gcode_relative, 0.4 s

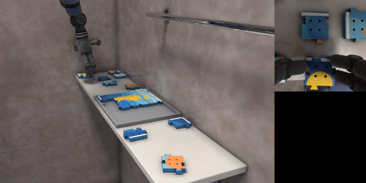R 677 227 41, 14 -7 -99, -8 -100 6, 41, tips 0 -33 159, 15 25 158, -15 35 161. Base. Camera 393 -1073 403, 36 87 -33, 92 -38 0

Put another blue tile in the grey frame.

G91 G1 X-3.0 Y-44.0 Z7.2 A0.2 B0.5 C-22.1 S26.4
M100 (thumb) 0.0 2.5 -0.9
M100 (index) 0.0 -1.0 0.4
M100 (middle) 0.0 -1.4 -0.3
